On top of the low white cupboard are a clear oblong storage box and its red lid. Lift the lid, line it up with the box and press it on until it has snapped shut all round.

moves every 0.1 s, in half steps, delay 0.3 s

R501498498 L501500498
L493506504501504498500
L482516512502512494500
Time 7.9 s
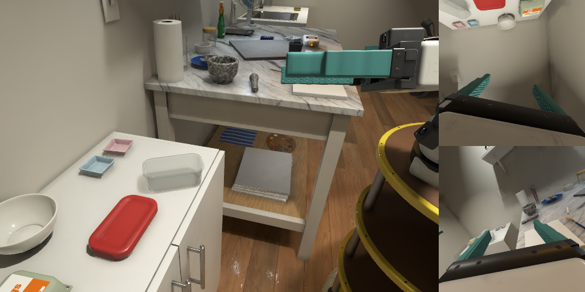C532 R637557508400507502504528596110e715471475 L521526338402507516482461409110e623458376

R502500499 L464532523501520488500
L444550537501530482500
L431562545498536477500
L427570548495540474500
L426572550488540474500
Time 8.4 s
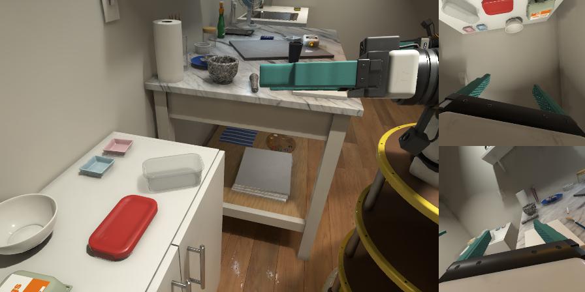C532 R637557508400507502504528596110e715471475 L515531342405513528469464412110e619459373

L427574548482538474500
L427576546476536473500
L428576542470534473500
L434574538465532476500
L437570534461530477500
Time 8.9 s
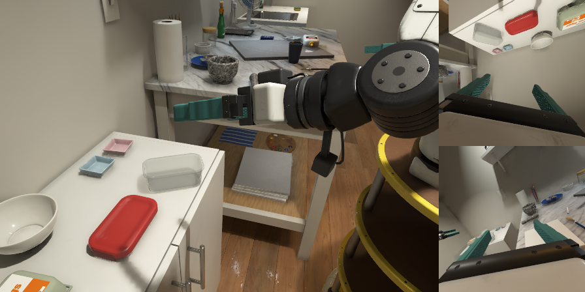C532 R637557508400507502504528596110e715471475 L494551356428540557431469435110e597468362

L440568529458528478500
L445568526456524480500
L449566521453522483500
L452562518452522485500
L455560514452520485500
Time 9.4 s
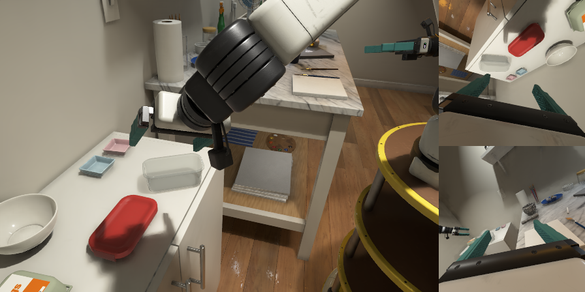C532 R637557508400507502504528596110e715471475 L475572366459574554409471470110e576481363

L456560511450518486500
L459560507449518490500
L464560504449518490500
L467560499449518490500
L470560496448516492500
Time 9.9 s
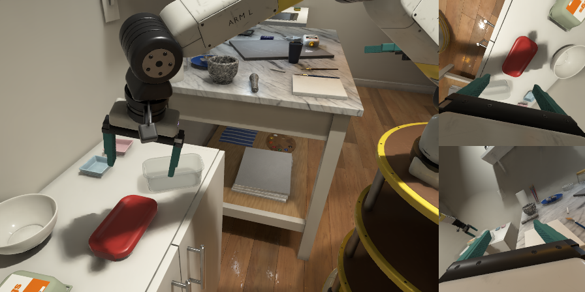C532 R637557508400507502504528596110e715471475 L461590370480596520402479501110e558496377

L477556494452514493500
L484548491458512493500
L493538488469508493500
L499528489478506496500
L502514492488504499500
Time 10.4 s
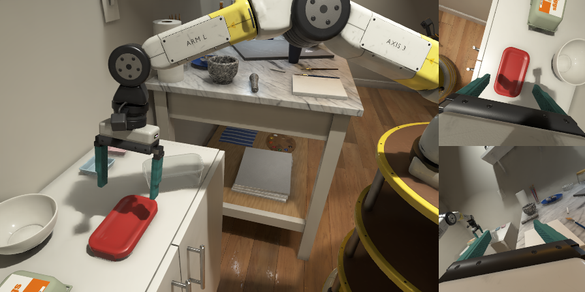C532 R637557508400507502504528596110e715471475 L452606370488597478403494524110e546517395

L503504497
hold
hold
hold
hold
hold
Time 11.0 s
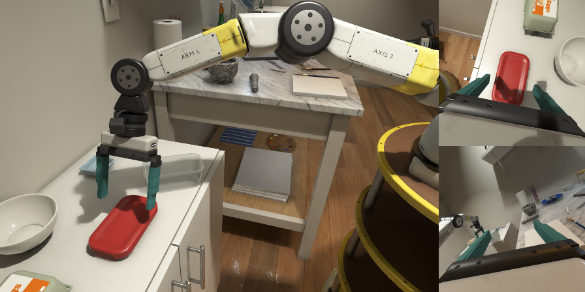C532 R637557508400507502504528596110e715471475 L451612369490593465404500528110e543527401

L505496497
L507494498
hold
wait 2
L501512496498500499500
L501526490
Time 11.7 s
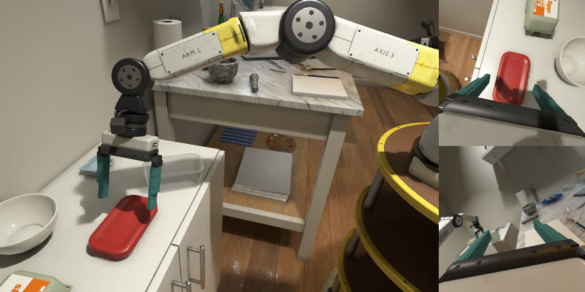C532 R637557508400507502504528596110e715471475 L452611368490593465404500528110e544526401

L500536485
L498538485499500502500
L497536487
L499530487
L499524489
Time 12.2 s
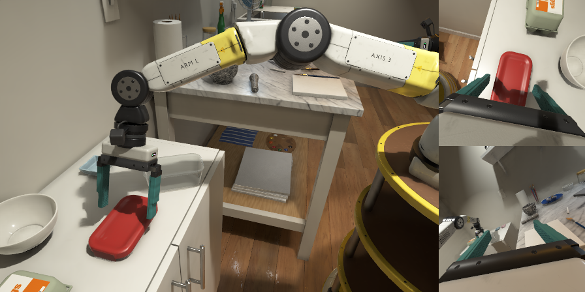C532 R637557508400507502504528596110e715471475 L451618366490593464404501528110e542530401

L501518490
L502510494
hold
hold
L502496499500500500475
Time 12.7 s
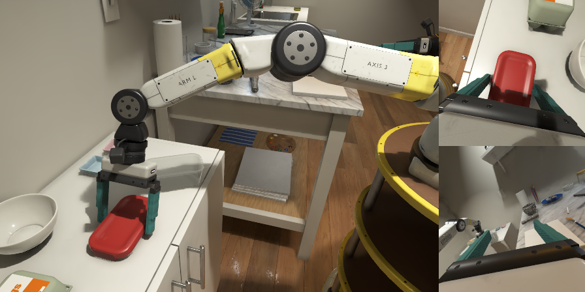C532 R637557508400507502504528596110e715471475 L450625363490593464404500528110e541536399

hold
hold
hold
hold
hold
hold
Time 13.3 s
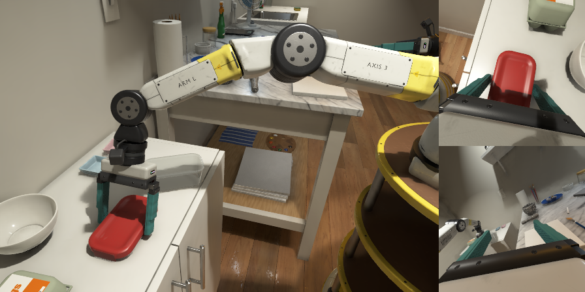C532 R637557508400507502504528596110e715471475 L450625363490593464404500528097e541536398

hold
L504480501
L504460501
L505436504500504500500
L507420506502508501500
L508412515504518501500
L511418522504528499500
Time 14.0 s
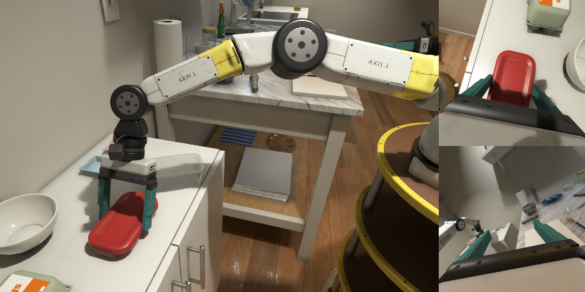C532 R637557508400507502504528596110e715471475 L450621363490593464404500528097e541534399

L513430528504534499500
L516444531504534501500
L521454537504534501500
L522464541504534499500
L523474546506532500500
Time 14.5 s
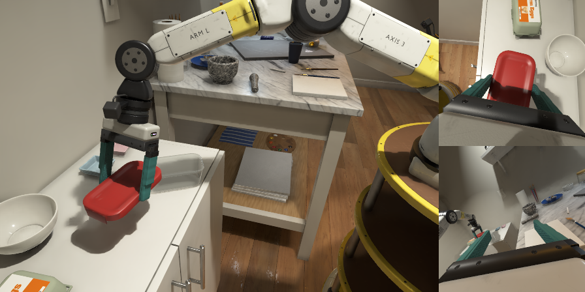C532 R637557508400507502504528596110e715471475 L452601368482594469412499547097e548514400

L526482549506532500500
L528492549506534500500
L527500551504534501500
L527508553504534501500
L529514554506534500500
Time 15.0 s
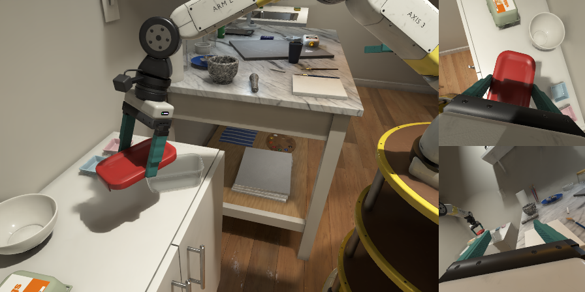C532 R637557508400507502504528596110e715471475 L458592380474595481431496572097e558497400

L529524554506532500500
L529530554506532500500
L528538549504528499500
L524538542504520501500
L517532530502510501500
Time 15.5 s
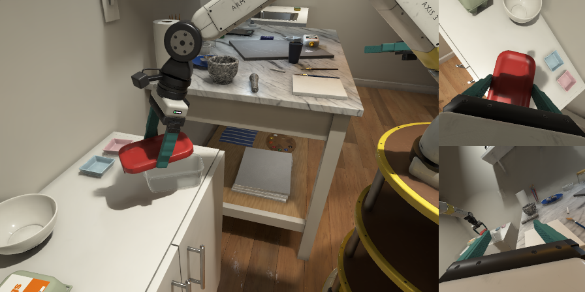C532 R637557508400507502504528596110e715471475 L465596395469595494458492590097e563490398

L510524515
L507512506
hold
hold
hold
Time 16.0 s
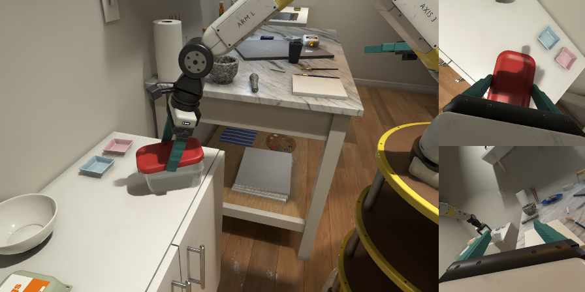C532 R637557508400507502504528596110e715471475 L470606405469595501473490596097e563491398

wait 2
L502506501499500502500
L500514500499502502500
L500516500
L502514499
L506508500
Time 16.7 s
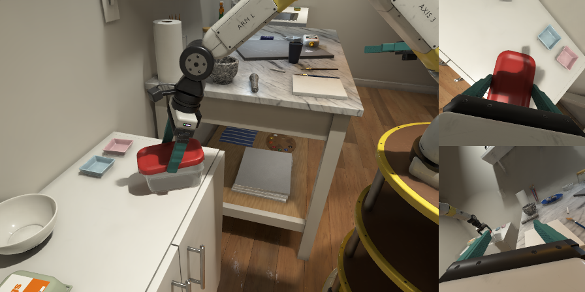C532 R637557508400507502504528596110e715471475 L470607405469595501473490596097e563491399

L510502501
L512498503
L512498503
L510502501499500504500
L506506500498500508500
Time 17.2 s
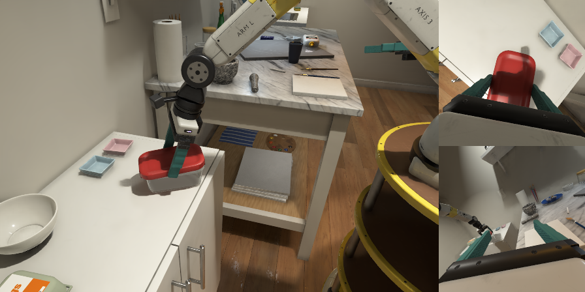C532 R637557508400507502504528596110e715471475 L470610406469595501474490596097e562492399

L504508499497498512500
L502506499497498512500
L501502502498500508500
L501500504
L500498506
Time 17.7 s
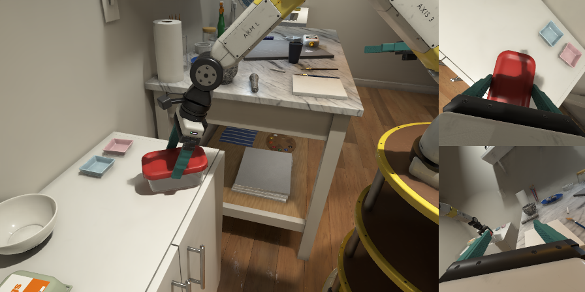C532 R637557508400507502504528596110e715471475 L472612406464593500473490596097e563491401

L498498506
L499500504498500499500
L501502502494500498500
L502502501492500498500
L502502501492500498500
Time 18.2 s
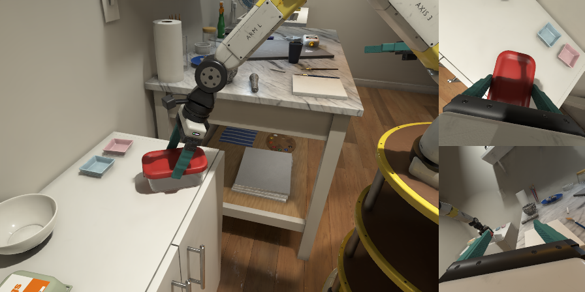C532 R637557508400507502504528596110e715471475 L472613408461592499474490596097e564491403

L502504501490500499500
L500504500490500499500
L501504498
L504508495
L504512495
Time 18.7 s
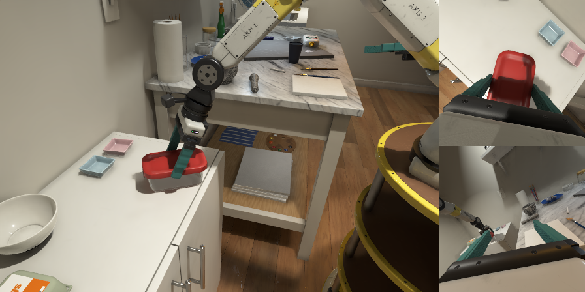C532 R637557508400507502504528596110e715471475 L471614408462592492474497596097e563493410

L503516497
L503520497
L503522497
hold
hold
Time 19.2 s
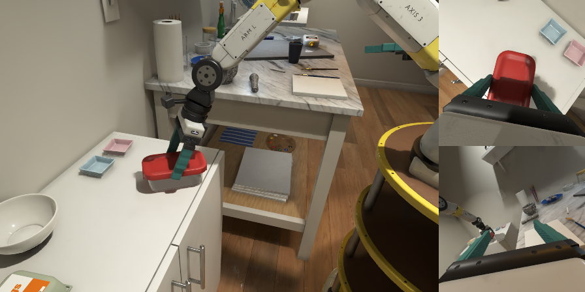C532 R637557508400507502504528596110e715471475 L471615408463592490474500596097e563494412

L503512497
L503500497
L503492497
L503484497
L502484499
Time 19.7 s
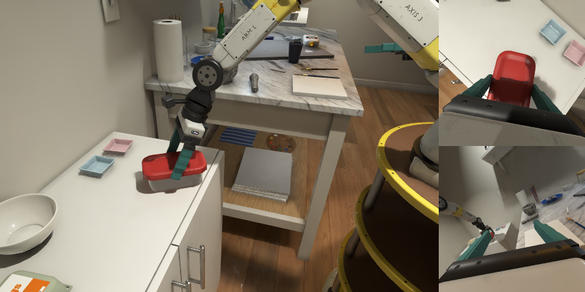C532 R637557508400507502504528596110e715471475 L471615408462592490474500596097e563495412

hold
hold
L502498499
hold
L502502499
L502506499
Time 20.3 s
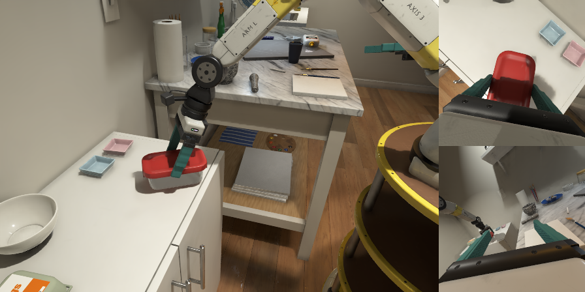C532 R637557508400507502504528596110e715471475 L471613408463592490474500597097e564493411

L502508499
L502506501500500500514
L502502501
hold
hold
hold
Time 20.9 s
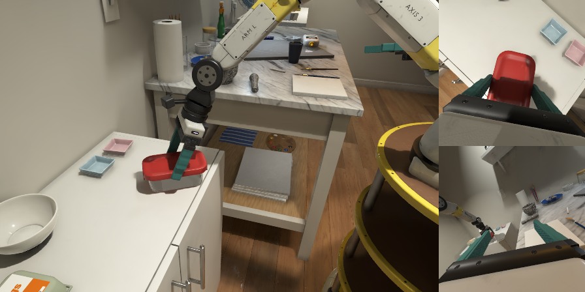C532 R637557508400507502504528596110e715471475 L471615408463592490474500596097e563494412

hold
L502494499
L508482500
L516464502
L529442502
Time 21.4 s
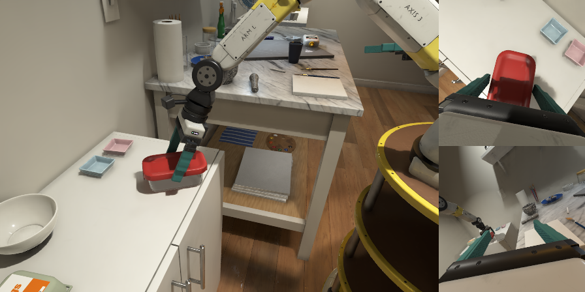C532 R637557508400507502504528596110e715471475 L472615408463592490474500596110e563494412

L539424500
L546414500
L550416499
L547426496
L541440495
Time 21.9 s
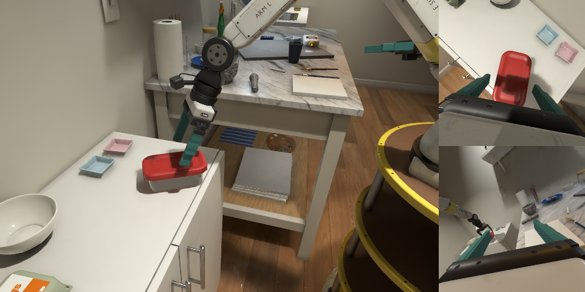C532 R637557508400507502504528596110e715471475 L478601408462592490474500597110e571485411

L531458494
L521472498
L511486497
hold
hold
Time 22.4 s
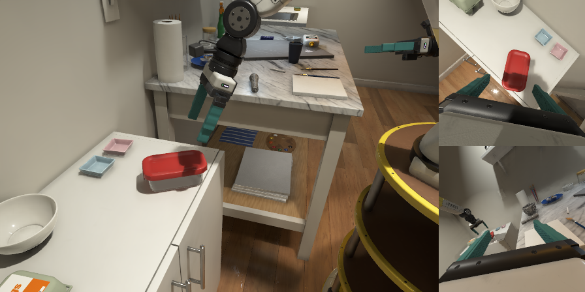C532 R637557508400507502504528596110e715471475 L489585408463592490474500597110e586473406

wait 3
L500498500
hold
hold
L501498498
hold
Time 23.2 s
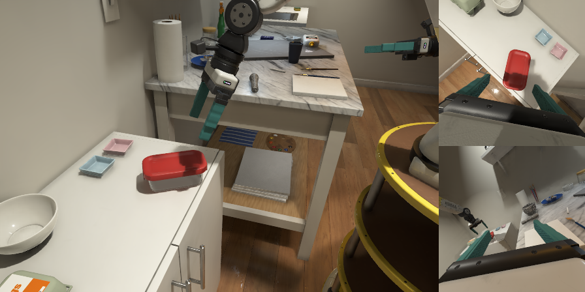C532 R637557508400507502504528596110e715471475 L489584408463592490474500597110e587472406

hold
hold
hold
hold
hold
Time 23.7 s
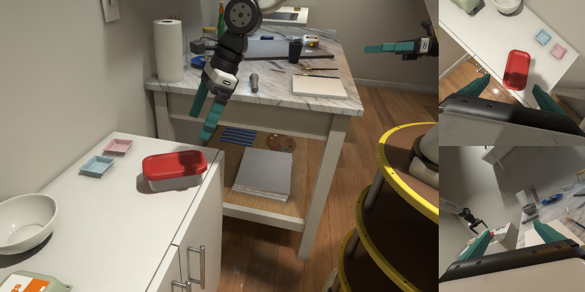C532 R637557508400507502504528596110e715471475 L489584408463592490474500597110e587472406

hold
hold
hold
hold
hold
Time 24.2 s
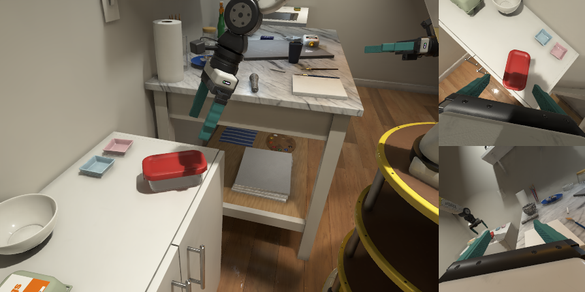C532 R637557508400507502504528596110e715471475 L489584408463592490474500597110e587472406

done
